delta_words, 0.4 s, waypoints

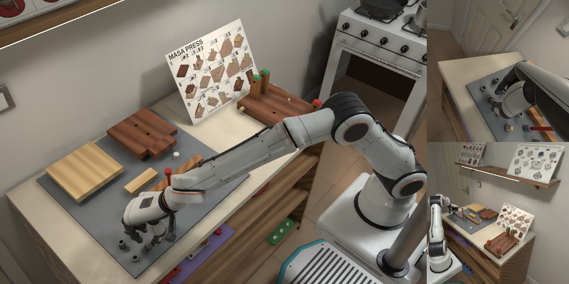R -191 1015 607, 0 100 0, -97 0 23, 11, tips 21 44 176, 22 89 178, 9 62 105, -14 57 94, -30 55 85. Base. Camera 1070, 0 71 71, 100 -1 0

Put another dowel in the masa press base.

R left 1 down 15 near 1 tipaway 0 close 1t500501500i500501500m500500499r500500500l501500499 B500500500
